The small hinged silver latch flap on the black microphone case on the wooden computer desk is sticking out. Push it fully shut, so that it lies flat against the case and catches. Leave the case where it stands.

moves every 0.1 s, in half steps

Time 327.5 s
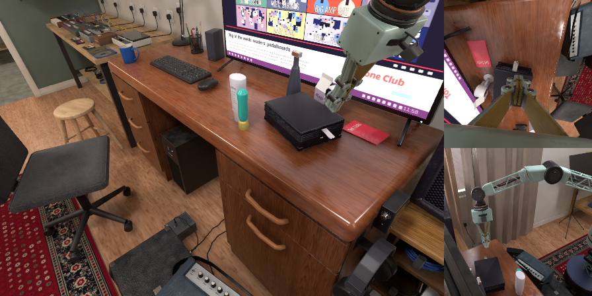C538 R566587402485593534409500459000e470479341

R506514503503512500500
R504510502501508499500
hold
hold
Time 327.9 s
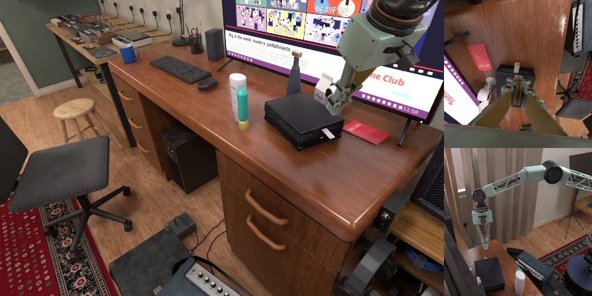C538 R566590403487592536406500465000e470479340

R499500501500500500500
hold
R500502500
R503506497
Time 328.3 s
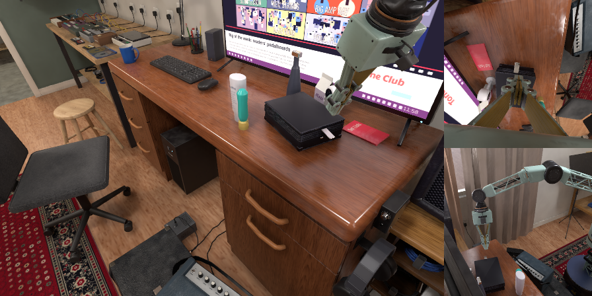C538 R566590403487592536406500465000e470479340

R504514496
R507526493
R507534490
R507538490
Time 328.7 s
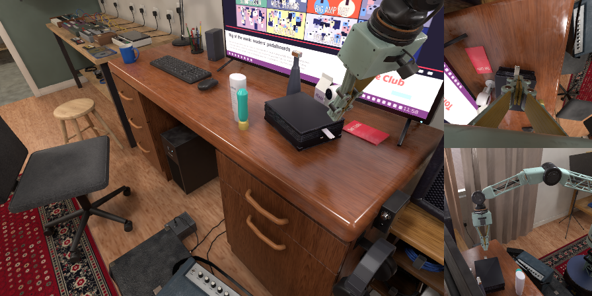C538 R568595401487593535407500464000e471483340

R507540490
R507542493
R507540496
R506532497
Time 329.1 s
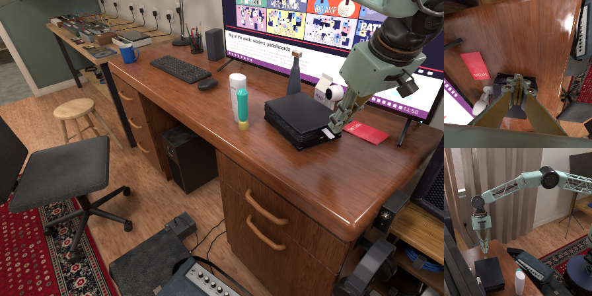C538 R569603400486592536407500464000e473489339

R504530496
R503528497
R501522499
R500516500
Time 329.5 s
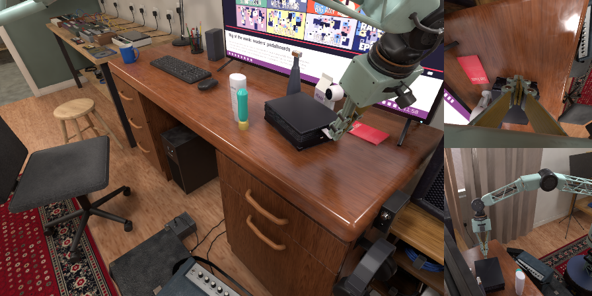C538 R570609399486592536407500464000e474493339

R500516500
R500514500
R500514500
R499512501
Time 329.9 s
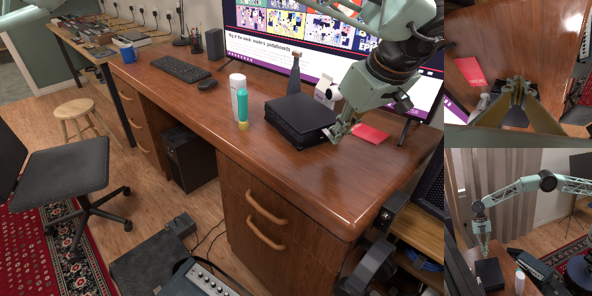C538 R570612399487592536407500465000e475494339

R500512503
R500512503
R498510504
R497510506
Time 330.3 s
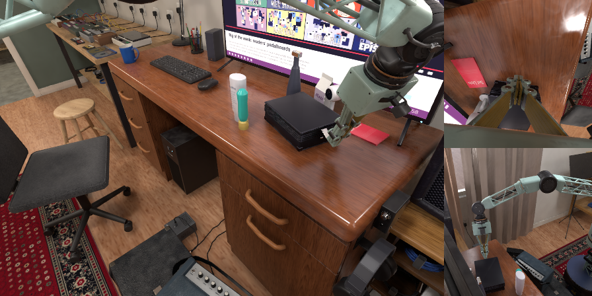C538 R570614400487592536406500465000e475496339

R498510507
R498510507
R498508507
R497506508
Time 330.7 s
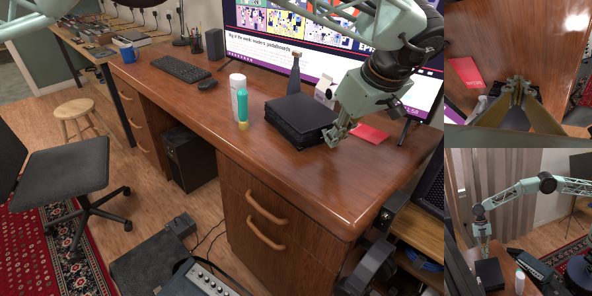C538 R569616401487592536406500465000e475497340

R497506508
R497506506
R498504504
R498502504
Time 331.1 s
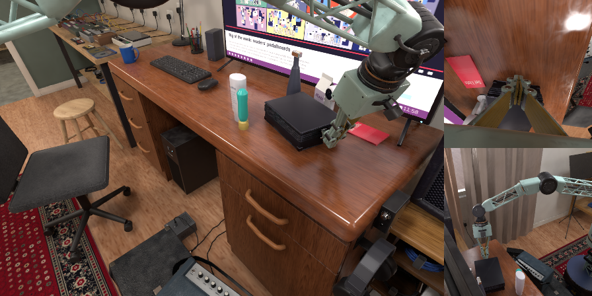C538 R568617403487592536406500465000e475497341

hold
R500500503
hold
hold
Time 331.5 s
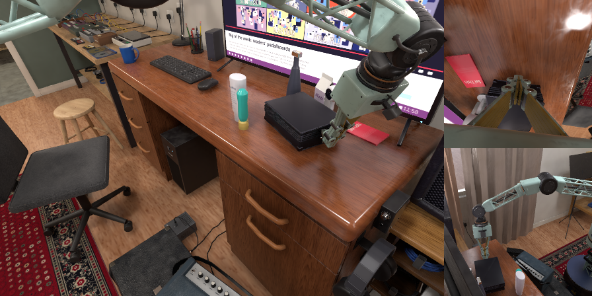C538 R568617403487592536406500465000e475497342

hold
R500502500
R500504503
R500504506
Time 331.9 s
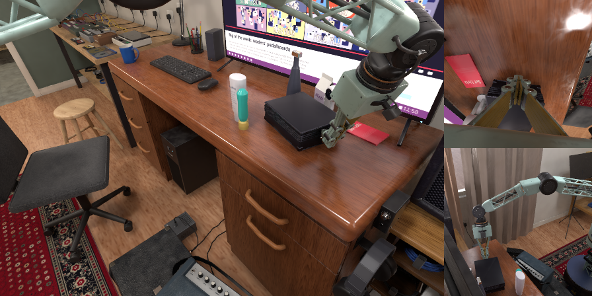C538 R568618404487592536406500465000e475498342

R498504507
R497502506
R497502506
hold
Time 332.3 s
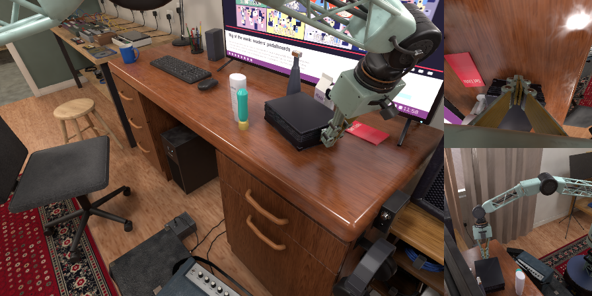C538 R568618405487592536406500465000e475498343

R500502503
R499502501
R498502504
hold
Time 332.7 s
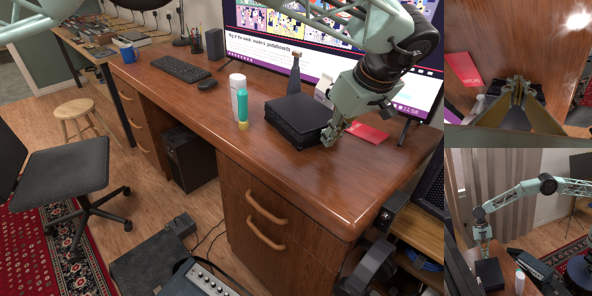C538 R568619406487592536406500465000e474498343

R499500501
R499500501
hold
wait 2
R497500503
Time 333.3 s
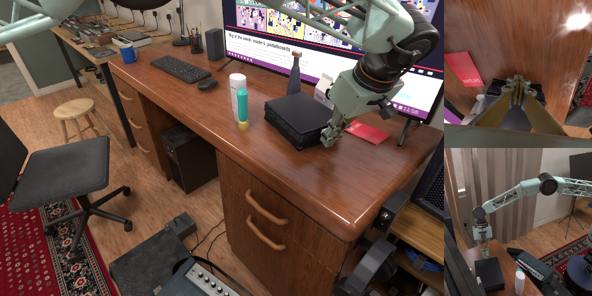C538 R567619406487593536406500465000e474498343

hold
hold
hold
R500498500
R502498496
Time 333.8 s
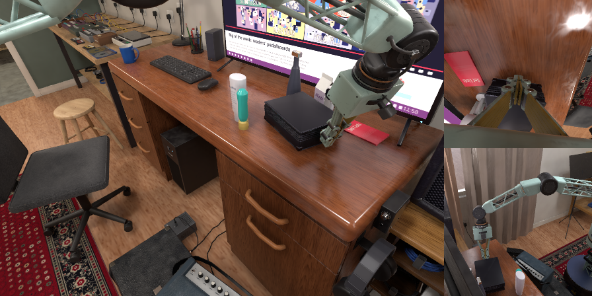C538 R567619406487593535406500465000e474498343

R503494489
R504494483500500500521
R501490480
R497486479500500500540
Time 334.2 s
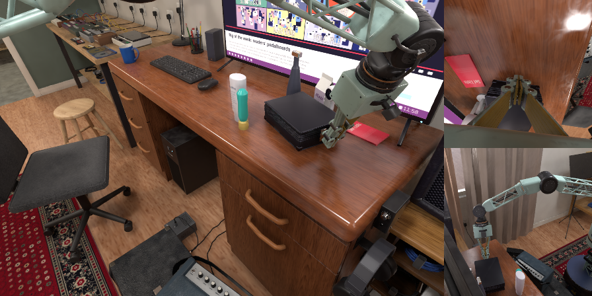C538 R568617402487593536406501465004e474496341

R493480477500500500540
R490478477500500500540
R487474477499500501540
R484468477499500501540
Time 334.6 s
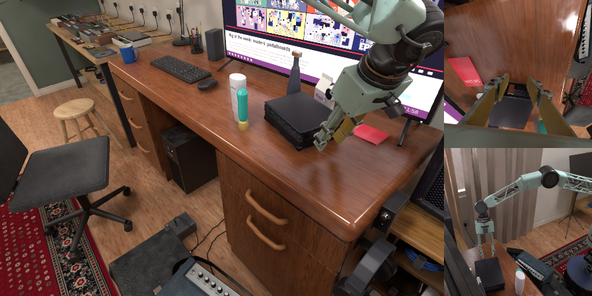C538 R565612397487592536406501465061e473488338

R480466478499500501540
R477464478499500501540
R477464481499498501540
R475462482499498501540
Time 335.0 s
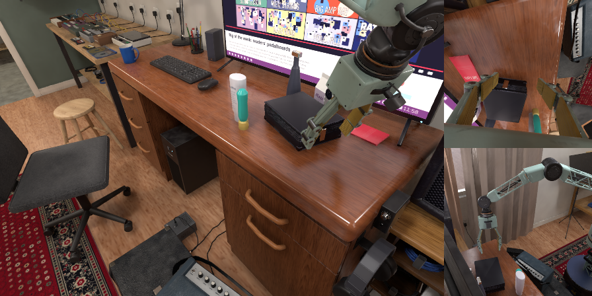C538 R561605393488592536406501465111e470476336

R477466483500500503540
R478470485500500503540
R484478488499498501536
R485482492
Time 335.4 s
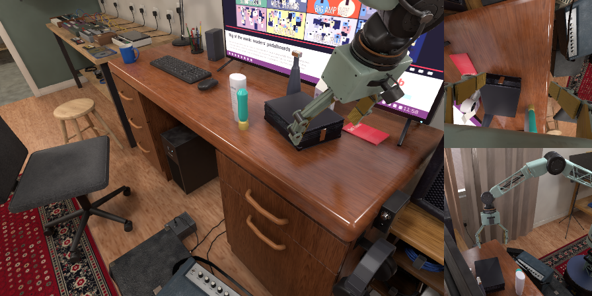C538 R557599390488592536406501465169e467466333

R490488495
R492494497
hold
hold
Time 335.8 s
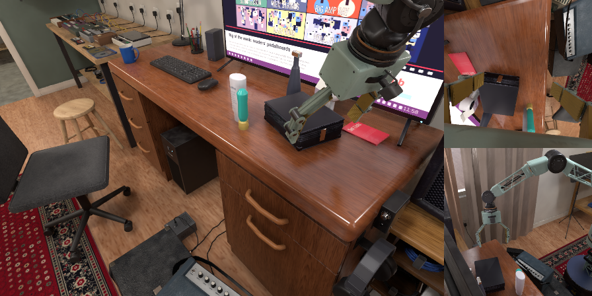C538 R555597390487593536407501465176e466464333

hold
hold
hold
hold
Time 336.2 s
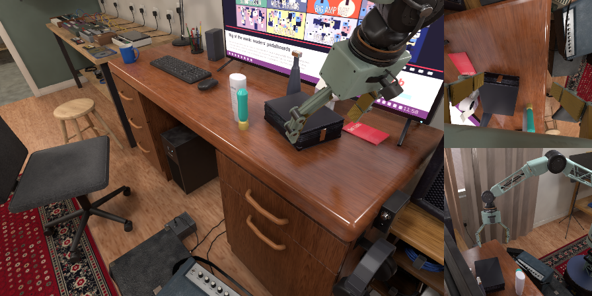C538 R555597390487593536407501464176e466464333

hold
hold
hold
hold
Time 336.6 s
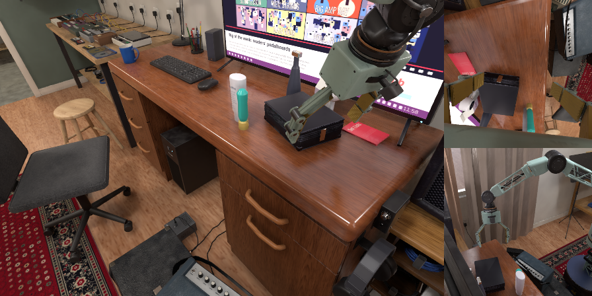C538 R555597390487593536407501464176e466464333

done
